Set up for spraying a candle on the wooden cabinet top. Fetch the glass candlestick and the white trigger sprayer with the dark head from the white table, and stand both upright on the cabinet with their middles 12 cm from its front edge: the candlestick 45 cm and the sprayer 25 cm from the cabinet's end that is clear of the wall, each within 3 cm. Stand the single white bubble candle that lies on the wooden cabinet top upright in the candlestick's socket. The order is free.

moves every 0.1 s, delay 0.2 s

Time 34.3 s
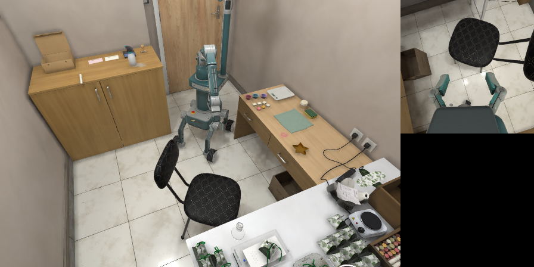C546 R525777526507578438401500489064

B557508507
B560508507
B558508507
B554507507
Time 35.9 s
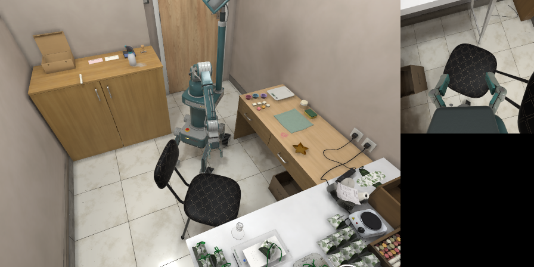C546 R522777463510578438401500485064

B549542500
B550544500
B551544501
B550543501
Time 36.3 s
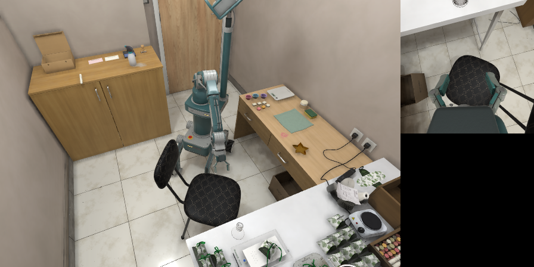C546 R530777437510578438401500484064

B548541501
B544538501
B540535501
B534530501
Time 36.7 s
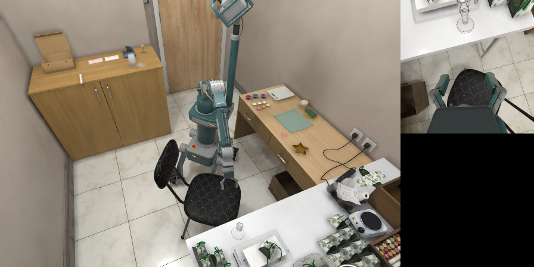C546 R539777409510578438401500484064

B528524500
B521518500
B514512500
B506506500
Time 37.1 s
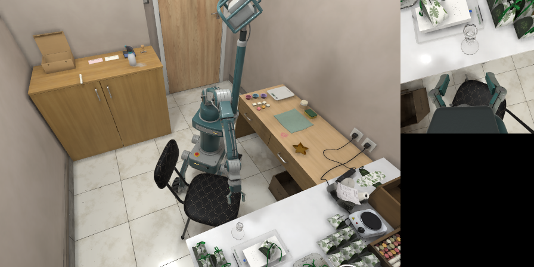C546 R544777391510578438401500484064

hold
hold
hold
hold
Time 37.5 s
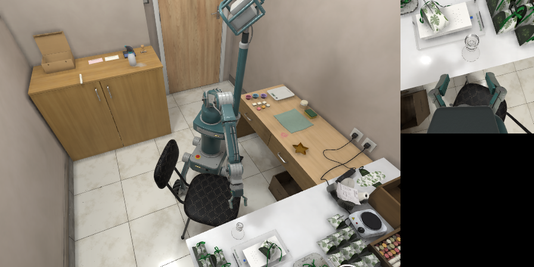C546 R545777388510578438401500484064

hold
R499502494
R498506485500501500500
R498510477
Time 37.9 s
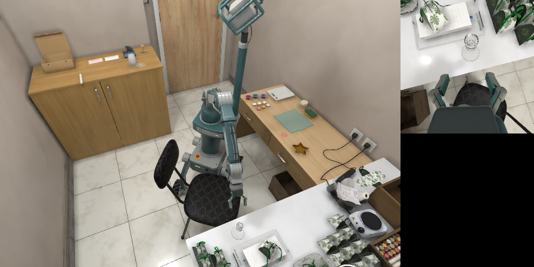C546 R545778387510578438401500484064

R498512473500501500495
R499515472
R501516473499501500500
R503515476
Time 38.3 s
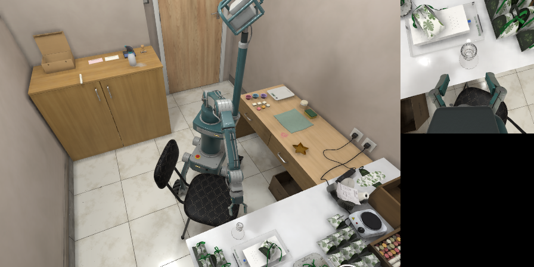C546 R544783377509578439401500485061

R503512481
R502508486
R501505491
R501502496
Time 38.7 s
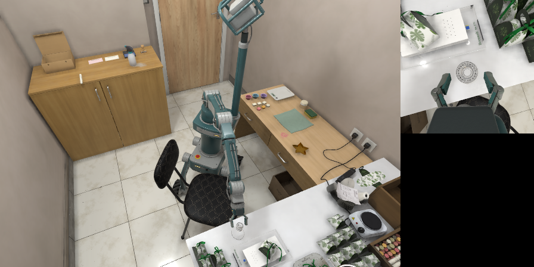C546 R545790367509578438401500486059

hold
hold
R499497501500500500460
R499497501500500500460
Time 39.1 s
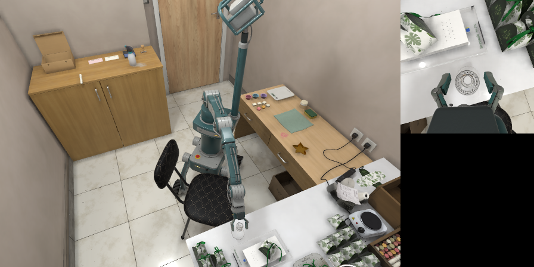C546 R546791365509578438401500486059

R499498501500500500460
R500498501500500500460
R500498502500500500467
hold
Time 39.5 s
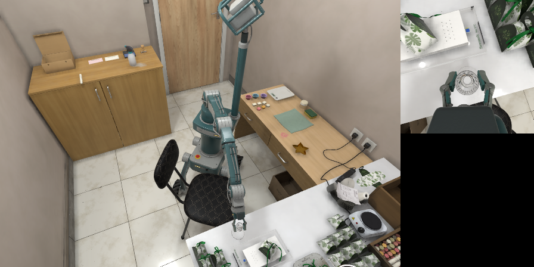C546 R546791365509578438401500486032

R499497501
R499487501
R499476501
R500463501
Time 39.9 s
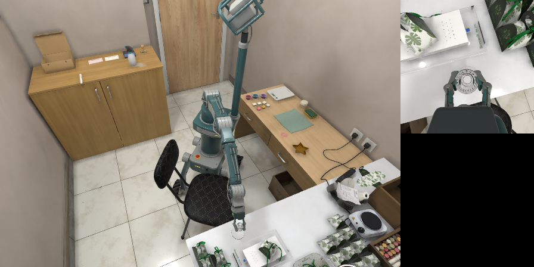C546 R546791365509579439401500486030

R500456502
R499449505
R498447509
R497447516
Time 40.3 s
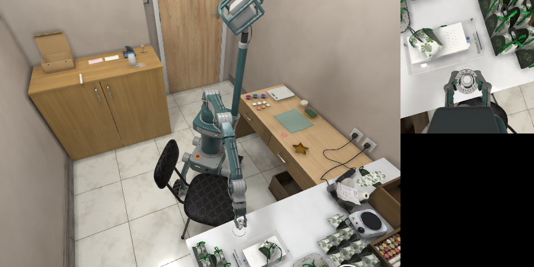C546 R546775365509578438401500486030

R496451524
R495454530
R495456533
R495460532500500500500
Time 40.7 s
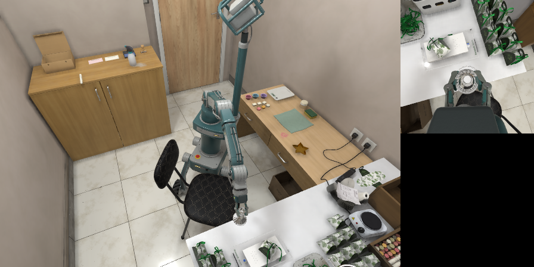C546 R544754373509578438401500486030

R495464529
R496471524
R496477519
R498486511
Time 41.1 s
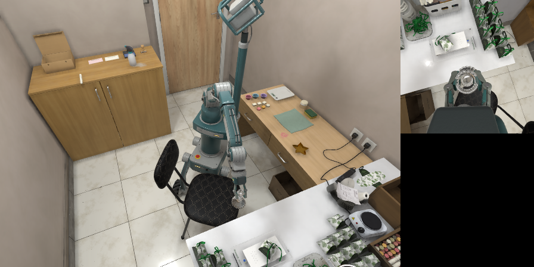C546 R543738386509578438401500486030

hold
hold
hold
B499499500
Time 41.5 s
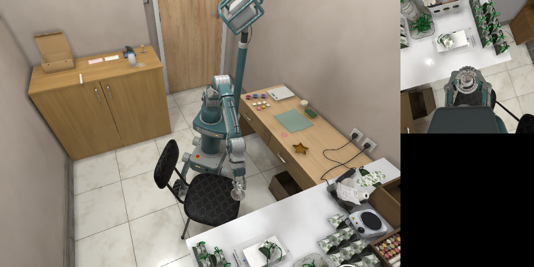C546 R542734390509578438401500486030

B495495497
B487487491
B478478484
B469470478
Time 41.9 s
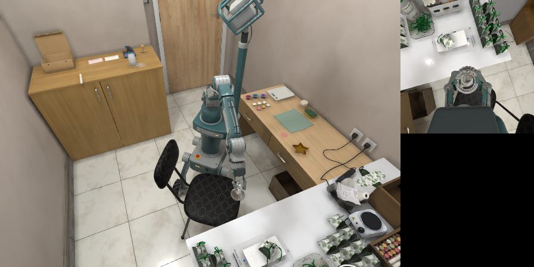C546 R541734391508578438401499487030

B462464474
B457460470
B455458468
B454458467
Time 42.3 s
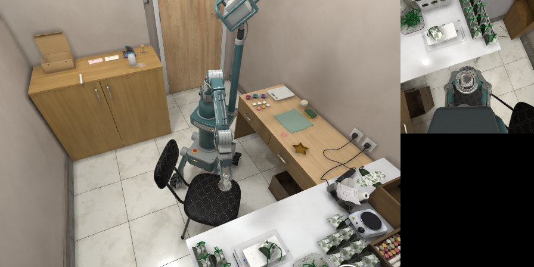C546 R518733412503578438400500495030

B455459468
B457462470
B462466474
B470472478
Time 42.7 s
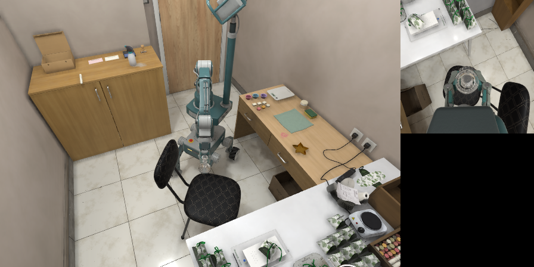C546 R495733439497578438400500504030

B478479484
B487487490
B496495495
B506496491
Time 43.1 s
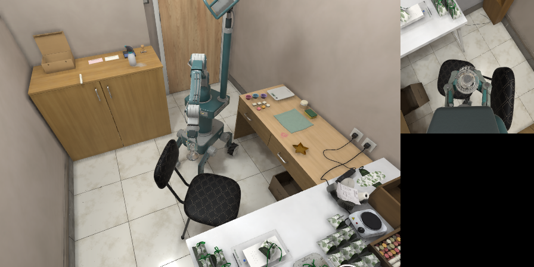C546 R483733454494578438400500509030

B515492481
B523485468
B530479456
B536475446
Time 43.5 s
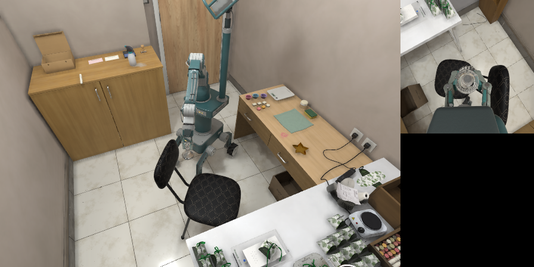C546 R473734452491578438401499514030

B541472438
B546469431
B548467427
B549466424
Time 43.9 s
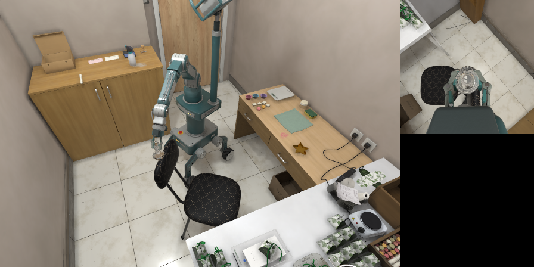C546 R414734457479578441406500533030

B549466424
B548467426
B545469431
B541472437
